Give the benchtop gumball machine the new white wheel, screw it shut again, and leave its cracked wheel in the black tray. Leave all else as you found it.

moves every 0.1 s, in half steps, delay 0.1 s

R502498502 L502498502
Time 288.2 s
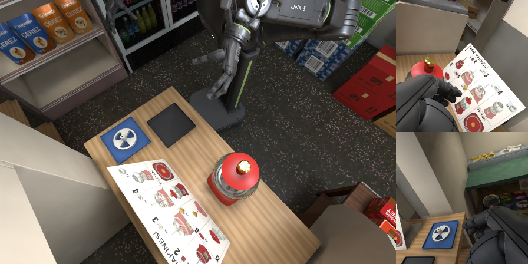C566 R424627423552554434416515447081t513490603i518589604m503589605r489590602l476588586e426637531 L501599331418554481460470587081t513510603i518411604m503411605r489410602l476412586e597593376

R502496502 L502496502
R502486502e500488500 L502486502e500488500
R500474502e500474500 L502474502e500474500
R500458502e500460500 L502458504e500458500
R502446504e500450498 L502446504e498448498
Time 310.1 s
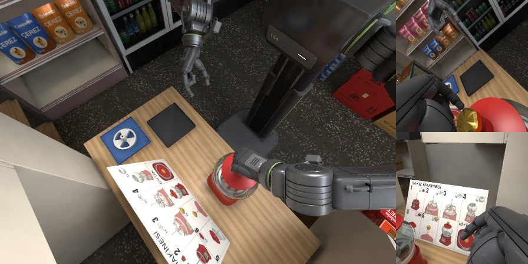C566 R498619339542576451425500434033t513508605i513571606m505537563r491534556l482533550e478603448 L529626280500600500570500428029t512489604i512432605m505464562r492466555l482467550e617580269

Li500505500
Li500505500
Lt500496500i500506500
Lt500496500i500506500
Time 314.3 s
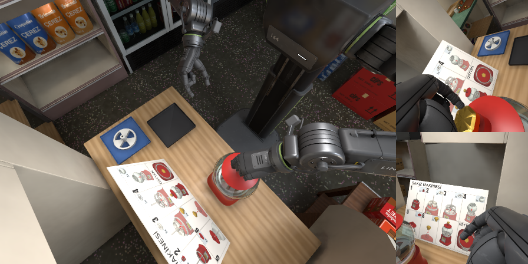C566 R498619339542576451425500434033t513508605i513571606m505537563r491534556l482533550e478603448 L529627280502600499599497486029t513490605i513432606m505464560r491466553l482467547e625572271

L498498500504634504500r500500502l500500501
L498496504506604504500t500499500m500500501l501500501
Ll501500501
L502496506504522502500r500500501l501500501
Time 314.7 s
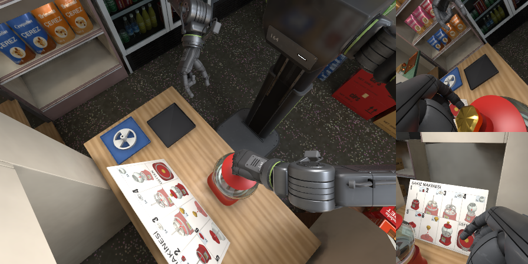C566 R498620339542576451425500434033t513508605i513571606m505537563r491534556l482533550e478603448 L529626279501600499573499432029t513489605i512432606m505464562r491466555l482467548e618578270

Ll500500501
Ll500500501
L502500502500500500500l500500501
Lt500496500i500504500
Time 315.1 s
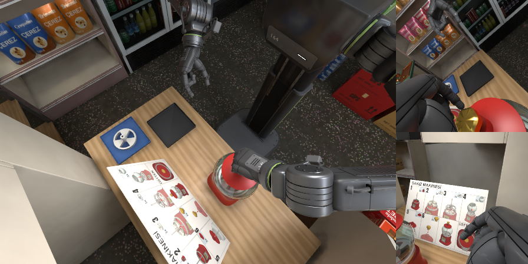C566 R498619339542576451425500434033t513508605i513571606m505537563r491534556l482533550e478603448 L529626280500600500570500428028t513489605i512432606m505464562r491466556l482467550e617579270

Lt500495500i500505500
Li500505500
Lt500495500i500506500
Lt500496500i500506500
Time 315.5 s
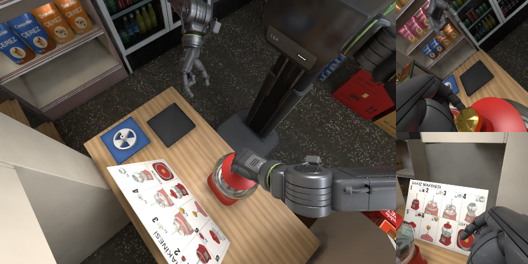C566 R498619339542576451425500434033t513508605i513571606m505537563r491534556l482533550e478603448 L529626280500600500570500428021t513484605i512438606m505464562r491466556l482467550e617579269

Lt500496500i500507500
L502498502500496500500t500497499i501505499e502490502
L502500502500484500500t501490498i502511497m500500499r500500498l500500499
L502500502498460500500t501483496i502517495m500500497l501500498
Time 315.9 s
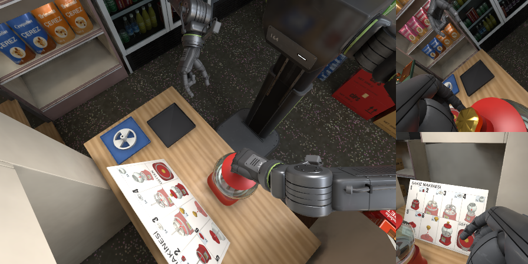C566 R498619339542576451425500434033t513508605i513571606m505537563r491534556l482533550e478603448 L529626280500600500572500431019t513483605i513440606m506464562r491466556l482467550e617578270

L504498500498420500500t502481495i502519494r500500497
L504498500498388500500t503483496i502517496m500500497l501499498
L504496502500372502500t503483496i503518495m500500497r500500498l501500498e537450514
L504496502500368502500t502483496i503519495r500500498l500500498e517458511
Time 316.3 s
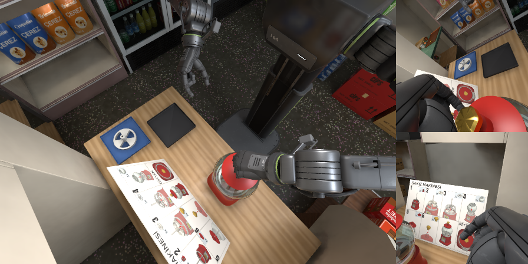C566 R498619339542576451425500434033t513508605i513571606m505537563r491534556l482533550e478603448 L529627279502600499598498480017t512481604i513440605m506464558r491466553l483467547e624573271

L504496504500366502500m500500497r500500498l500500498
L502496504500362502500t503483496r500500498l500500498
L502496504498360504500
L502496504496360502500t505483496m500500498r500500498l500499498e401448519
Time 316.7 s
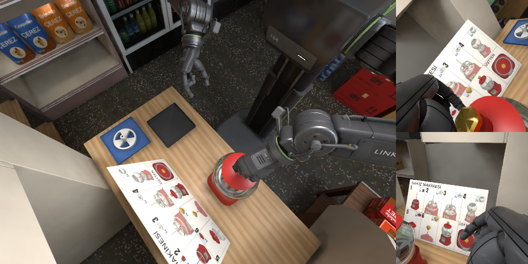C566 R498620339542576451425500434033t513508605i513571606m505537563r491534556l482533550e478603448 L529626279502600502588498548017t511481604i513440606m506463555r492466551l482467545e623568272

L500496504496360500500e376420541
L500496504496360498500e361394569
L500496504496358498500m500499499r500499498l500499499e355390596
L500494502496372498500e369408601
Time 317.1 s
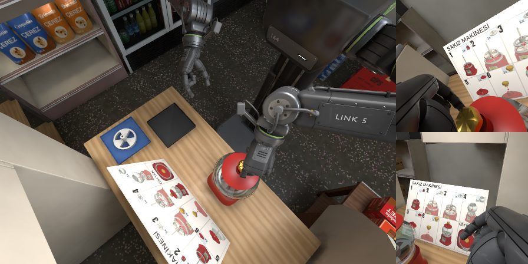C566 R498619339542576451425500434033t513508605i513571606m505537563r491534556l482533550e478603448 L529626280500600502513498599017t512481604i513440605m506463554r492466549l482466543e599552282

L500494502494414498500
L500494502496456498500
hold
hold
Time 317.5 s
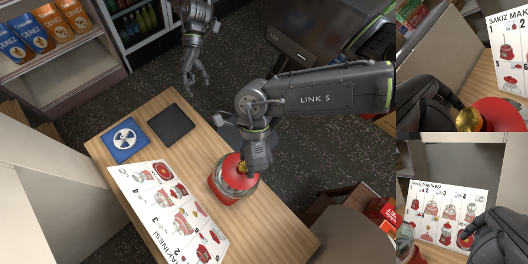C566 R498619339542576451425500434033t513508605i513571606m505537563r491534556l482533550e478603448 L529626280500600500476500597017t512481604i513440606m506463553r492465548l482465543e589545290

hold
L500498500500512500500t505483496i501516496r500499500e501488510
L500500500500532500500t502492499i500508499
L500500500500568500500t500501500i501500500r500501500
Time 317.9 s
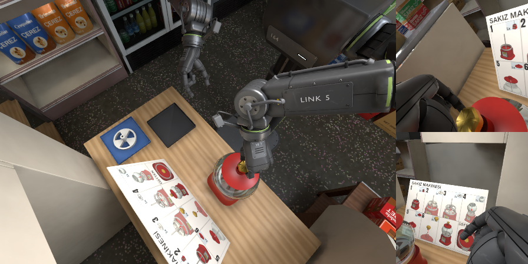C566 R498619339542576451425500434033t513508605i513571606m505537563r491534556l482533550e478603448 L529626280500600500482500598018t513482605i512440606m506463553r492465548l482465543e589543291

L500500500500604500500i501499500r500501500e584520452
L500500502500628500500t499502500i501499500e618564418
L502500502500638502500t500502500i501499500e637608405
L504498500500638502500t500504500i501497500e638630415
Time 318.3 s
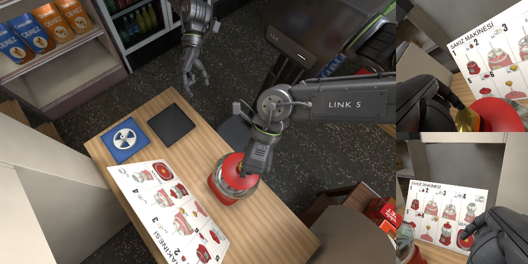C566 R498619339542576451425500434033t513508605i513571606m505537563r491534556l482533550e478603448 L528627280501600501548499588021t512484605i513437606m506463553r492466548l482465543e607551280

L506498496500638502500t500506500i500494500m500501504r500500503l500500502
L506498496500636502500i499495500m500500505l500501503
L502496498500636504500t500503500m500500505r500499504l500502505e561566481
L498496500500634504500m500500505r500500504l500501503
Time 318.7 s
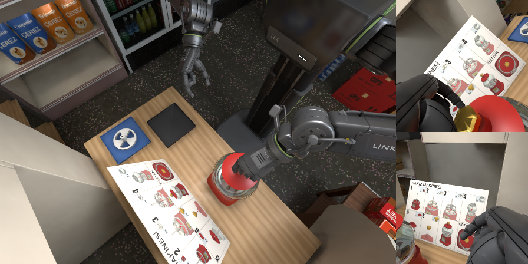C566 R498619339542576451425500434033t513508605i513571606m505537563r491534556l482533550e478603448 L529627280503600500597497525029t512489605i513432606m506463558r492466551l482466546e624567272

L498496498502634506500m500501504r500501504l500500503
L498498498502634504500t501500500
L498496502504634504500m500500502r500500502l501501502
L498496506504604504500l501501502
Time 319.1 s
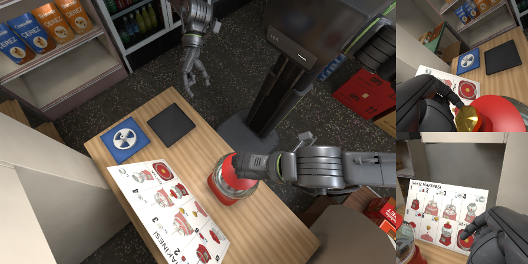C566 R498619339542576451425500434033t513508605i513571606m505537563r491534556l482533550e478603448 L529627279502600498586497449029t513489605i513432606m506464562r492466555l482467549e621576270

L498496508506560504500
hold
hold
hold
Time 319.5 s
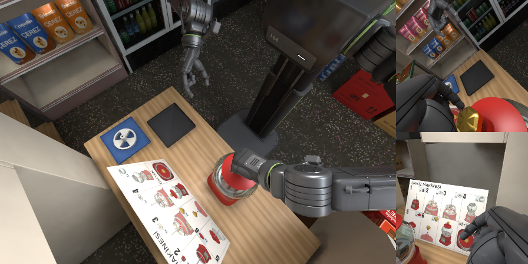C566 R498619339542576451425500434033t513508605i513571606m505537563r491534556l482533550e478603448 L529626280500600500570500428029t513489605i513432606m506463562r492466555l482467550e617579270

hold
L502500500t500496500i500504500
Lt500495500
Li500506500
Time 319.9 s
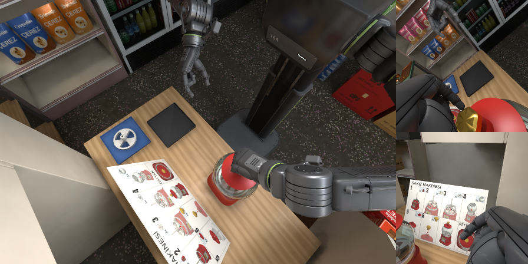C566 R498619339542576451425500434033t513508605i513571606m505537563r491534556l482533550e478603448 L529626280500600501570500428025t513487605i513435606m506463562r492466555l482467550e616579270

Lt500496500i500507500
Lt500496500i500508500
Lt500496500i500508500
Lt500495500i500502499
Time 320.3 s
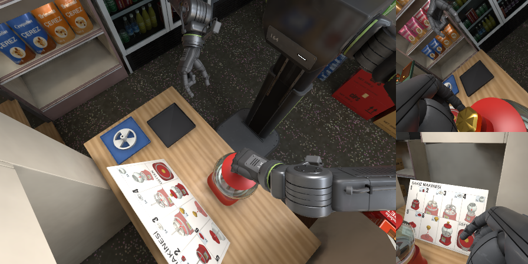C566 R498619339542576451425500434033t513508605i513571606m505537563r491534556l482533550e478603448 L529626280500600501570500428019t513483605i512440607m506463562r492466555l482467550e617579270

Lt500494499i501509498
Lt500487497i502516495m500500497r500500498l500500498
Lt501481495i503522493
L502498502498496500500t501482495r500500497l501500498
L502498502498484500500m500500497l501500498
L502498500500458500500r500500498
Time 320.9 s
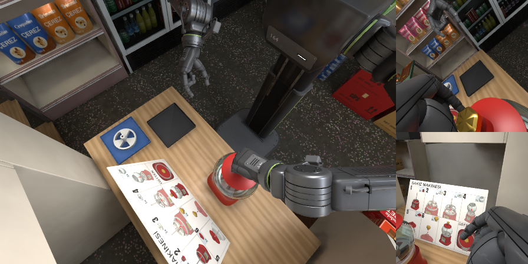C566 R498619339542576451425500434033t513508605i513571606m505537563r491534556l482533550e478603448 L529626280500600500571500429017t513482605i512441605m506463560r492466553l483467548e617579270

L504498500500420500500m500500497r500500498l500500498e542474506
L504498500500388500500
L504496500500372502500m500500497r500500498l500500498
L504496502500368502500e515458511
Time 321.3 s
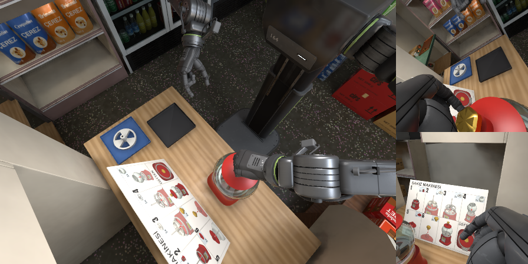C566 R498619339542576451425500434033t513508605i513571606m505537563r491534556l482533550e478603448 L529626280502600500596498471017t513482604i512441605m506463556r492466551l483467546e624573271

L504496502500366502500m500500498r500500498l500499498
L504496502498362502500
L504496502496360502500m500499498r499499498
L502496502496360502500e401446519
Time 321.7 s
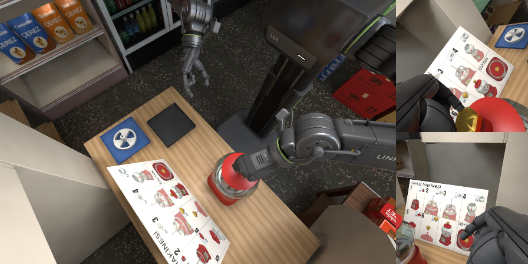C566 R498620339542576451425500434033t513508605i513571606m505537563r491534556l482533550e478603448 L529626280502600501588498548017t512482604i512441605m506463554r492466549l482466544e620567272

L502496504496360502500e378414542
L502496504496360500500e362390573
L504496502496358498500r500499499l500499499e355386600
L504494502496372496500e369406605
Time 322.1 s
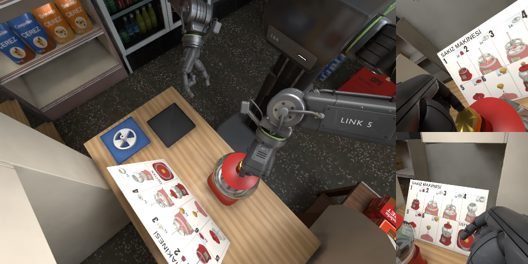C566 R498619339542576451425500434033t513508605i513571606m505537563r491534556l482533550e478603448 L529626280500600502534498594017t512482604i512441605m506462553r491465548l482466544e605556278

L504492502496412498500
L502494502
hold
hold
